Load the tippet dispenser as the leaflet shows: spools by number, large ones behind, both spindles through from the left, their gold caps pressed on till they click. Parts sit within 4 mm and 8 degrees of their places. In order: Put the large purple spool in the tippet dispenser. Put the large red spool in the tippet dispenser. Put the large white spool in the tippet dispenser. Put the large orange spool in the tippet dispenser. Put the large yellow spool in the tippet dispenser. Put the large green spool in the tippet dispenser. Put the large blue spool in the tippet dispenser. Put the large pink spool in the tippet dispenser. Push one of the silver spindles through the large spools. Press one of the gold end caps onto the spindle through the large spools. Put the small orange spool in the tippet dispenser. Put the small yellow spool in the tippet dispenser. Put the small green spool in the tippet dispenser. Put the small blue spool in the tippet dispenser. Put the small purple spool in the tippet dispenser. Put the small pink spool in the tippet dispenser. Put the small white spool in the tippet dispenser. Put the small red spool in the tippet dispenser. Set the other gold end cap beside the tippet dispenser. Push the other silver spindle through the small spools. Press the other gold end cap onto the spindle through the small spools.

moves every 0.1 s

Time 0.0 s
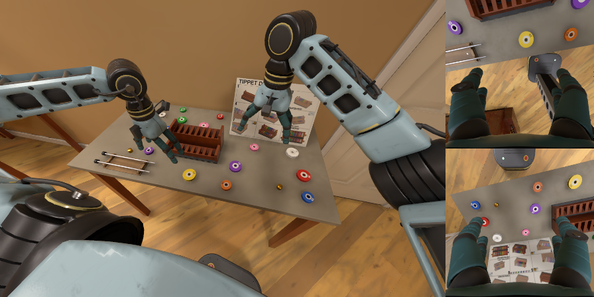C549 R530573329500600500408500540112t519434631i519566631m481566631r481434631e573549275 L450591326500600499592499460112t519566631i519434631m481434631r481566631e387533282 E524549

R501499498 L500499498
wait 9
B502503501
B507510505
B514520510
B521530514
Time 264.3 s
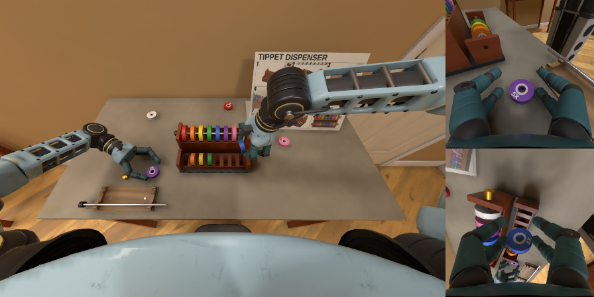C559 R518597311487598518524521405039t519472631i519528631m481528631r481472631e601530285 L432628305582540460457500410057t519537631i519464631m481463631r481537631e379568260 E500558

R449522496498515504500
R452526497498514504500
R461528500499511504500
R470529501499509503500m500494499r500507499
R482529503500506503500
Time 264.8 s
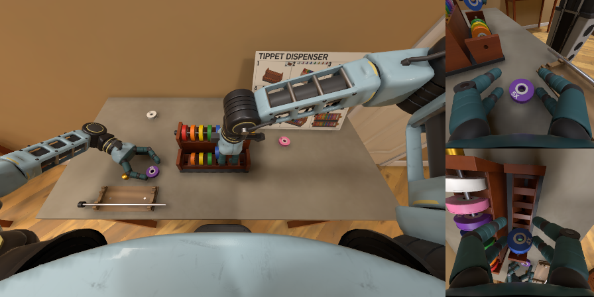C559 R501608311487598518506518402039t519472631i519528631m481528631r481472631e582532297 L432627305582540460457500410057t519537631i519464631m481463631r481537631e379568260 E500558

R491527503
R498522503
R500516502
R501510500
Rm500493499
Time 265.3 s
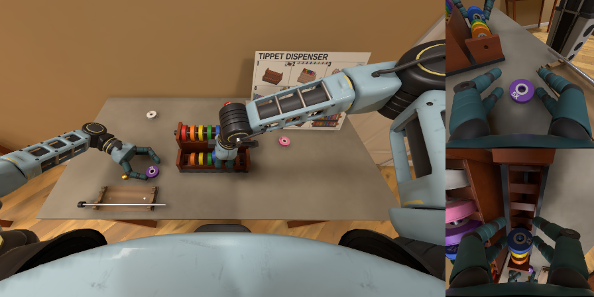C559 R499616312486597518504519402039t519472631i519528631m481528631r481472631e579536299 L432627305582540460457500410057t519537631i519464631m481463631r481537631e379568260 E500558

R501501499
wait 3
Rr500506499
hold
R502499499
hold
hold
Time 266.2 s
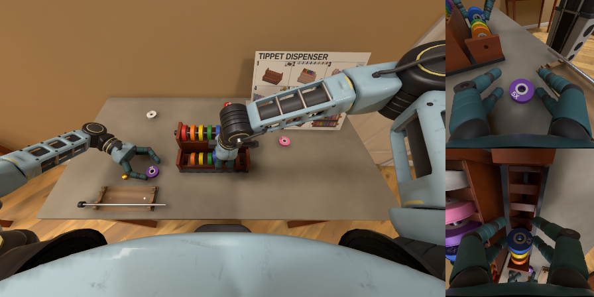C559 R499616312486597518504519402039t519472631i519528631m481528631r481472631e579537299 L432627305582540460457500410057t519537631i519464631m481463631r481537631e379568260 E500558

Rm500493500
hold
hold
Rm500492499
R501500499
R501502498
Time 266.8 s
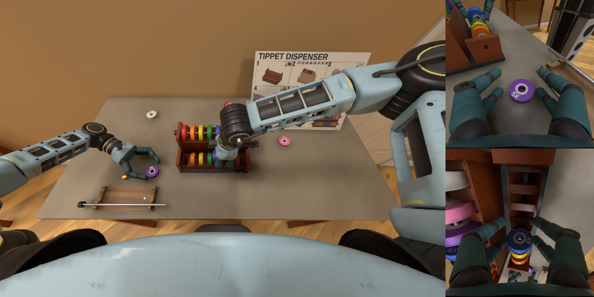C559 R499616312486597518504519402039t519472631i519528631m481528632r481472631e579537299 L432627305582540460457500410057t519537631i519464631m481463631r481537631e379568260 E500558

R501504498m500493498
R501505498499500500500
R501505499
R501505499m500493498
R501505499
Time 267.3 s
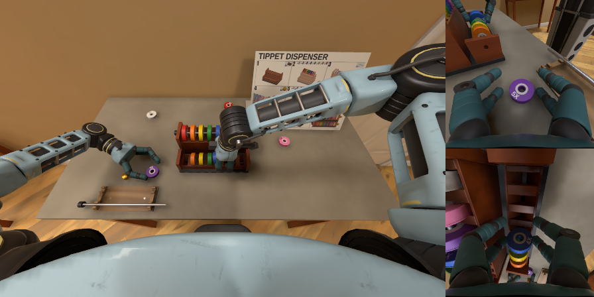C559 R499618312486598517504518402039t519472631i519528631m481528631r481472631e579538300 L432627305582540460457500410057t519537631i519464631m481463631r481537631e379568260 E500558

R501505499
R501504499
Rm500493498
R501501498
hold
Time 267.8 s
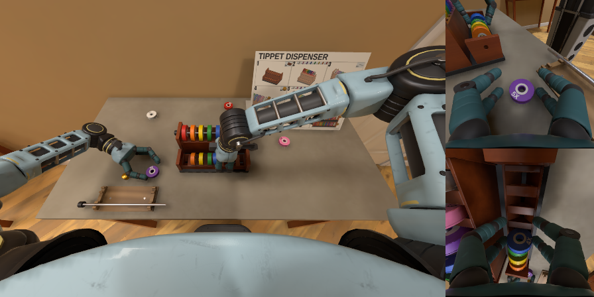C559 R499619311486598517504518402039t519472631i519528631m481528631r481472631e578539300 L432627305582540460457500410057t519537631i519464631m481463631r481537631e379568260 E500558

hold
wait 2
R501500499501500499500
R502500499501500498500
R502500499501501496500e491495502
R502499499500501495500m500493499
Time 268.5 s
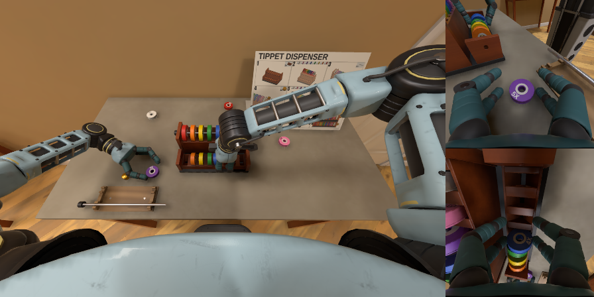C559 R499620311488598518504519402039t519472631i519528631m481528631r481472631e577538300 L432627305582540460457500410057t519537631i519464631m481463631r481537631e379568260 E500558

R501499499500501495500
R501499499500501495500
R502500499500501495500
R502499499500501496500
R502499499500501496500
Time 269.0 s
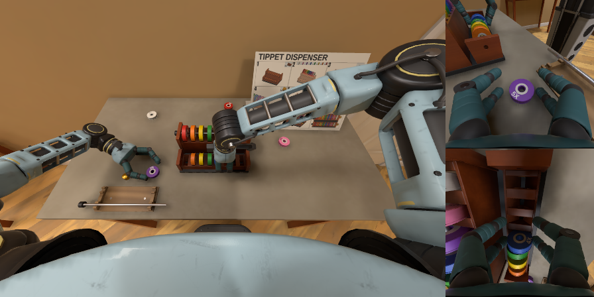C559 R500620311495598518504518402039t519472631i519528631m481528631r481472631e573537301 L432628305582540460457500410057t519537631i519464631m481463631r481537631e380568260 E500558

R502499499501501496500
R502499499501500496500
R502500499r500506498
R502500499500500499500
hold
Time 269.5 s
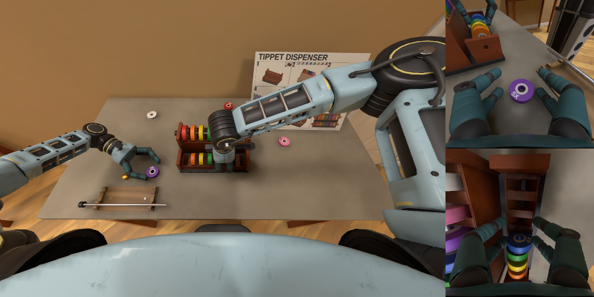C559 R500620311500598518505518402039t519472631i519528631m481528631r481472631e571537301 L432628305582540460457500410057t519537631i519464631m481463631r481537631e380568260 E500558

hold
Rr500506499
Rt500497500i500503500m500495499r500504499
Rt500494500i500506500m500500499r500499500
Rm500501500r500498500
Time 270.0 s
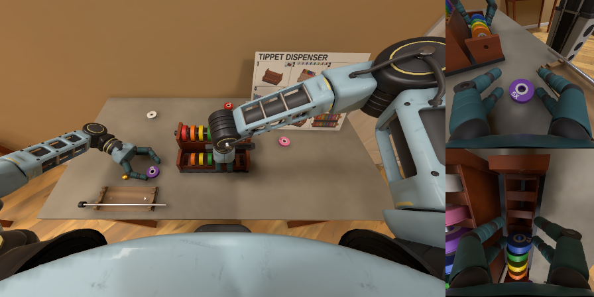C559 R500620311500598518504518402047t519468631i519531631m481529631r481471631e571537301 L432628305582540460457500410057t519537631i519464631m481463631r481537631e380568260 E500558

Rm500502500r500498500
Rm500502500r500498500
Rm500503500r500497500
Rm500504500r500497500
hold
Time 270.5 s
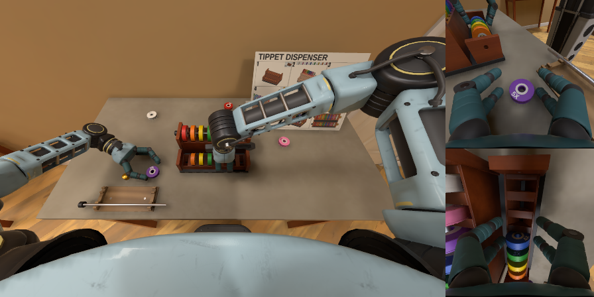C559 R500620311500598518504518402051t519466631i519533631m481532631r481467631e571537301 L432628305582540460457500410057t519537631i519464631m481463631r481537631e380568260 E500558

hold
R501494498
R501488497
R501477495
R503469495500499500500
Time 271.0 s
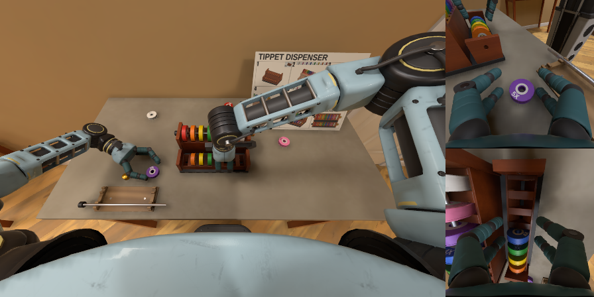C559 R500615311500598518504518402051t519466631i519533631m481534631r481467631e572535301 L432628305582540460457500410057t519537631i519464631m481463631r481537631e380568260 E500558

R511461496500493499500
R521458498500485497500
R531463502500480496500
R536471505500477495500
R538480508500476495500
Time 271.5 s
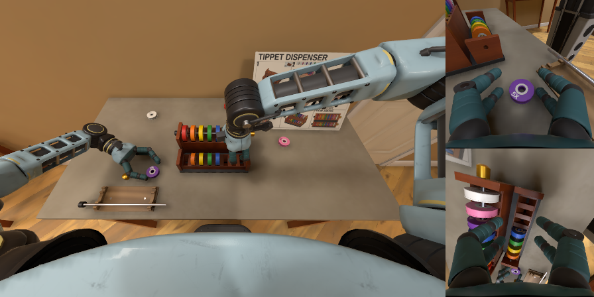C559 R510601311499598519527518406051t519466631i519533631m481534631r481467631e583528296 L432628305583540460457500410057t519537631i519464631m481463631r481537631e379568260 E500558

R536485510500475495500t500497500i500504500m500503501r500496501
R534490512500476495500e529499484
R532492513500476495500t500497500i500503500m500503500
R531495514500476495500
R530497514500476495500
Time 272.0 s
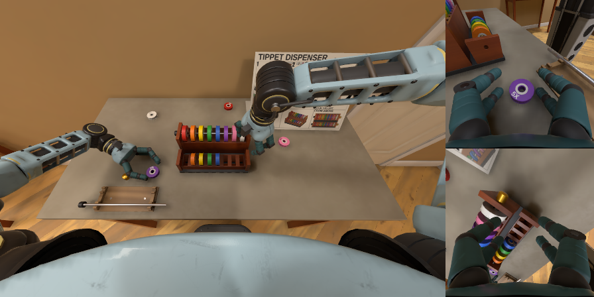C559 R523597317499598518560515421057t519463631i519537631m481537631r481463631e596528289 L432628305583540460457500410057t519537631i519464631m481463631r481537631e379568260 E500558

R530499514502476496500
R529500514505476497500
R527500514507477499500
R525501514509478500500
R523503514511478501500
